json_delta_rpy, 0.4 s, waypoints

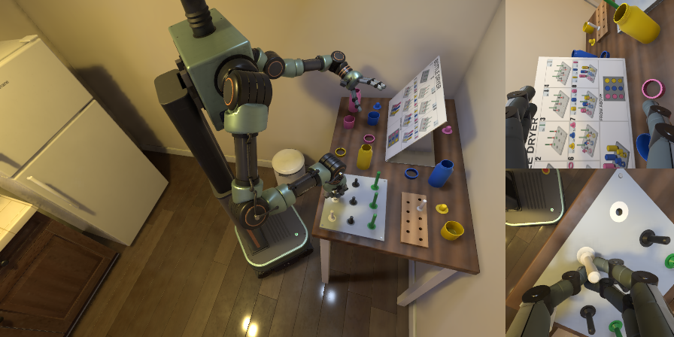R 293 -312 77, 16 7 -99, 99 -3 15, 0, tips 0 -8 145, 12 12 147, -12 -1 142. L 640 -38 215, 16 -88 -44, -35 36 -86, 126, tips 0 75 145, 12 -74 147, -12 -74 147. Base. Camera -36 -755 994, 7 63 -77, 90 -37 -23

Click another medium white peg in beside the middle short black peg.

{"right": {"position": {"x": -0.7, "y": -0.5, "z": -7.0}, "thumb": {"thumb_x": 0.0, "thumb_y": 15.7, "thumb_z": -7.9}, "index": {"index_x": 0.0, "index_y": -21.8, "index_z": -10.9}, "middle": {"middle_x": 0.0, "middle_y": -6.3, "middle_z": -3.5}}, "left": {"position": {"x": 0.0, "y": 0.4, "z": 0.0}}}
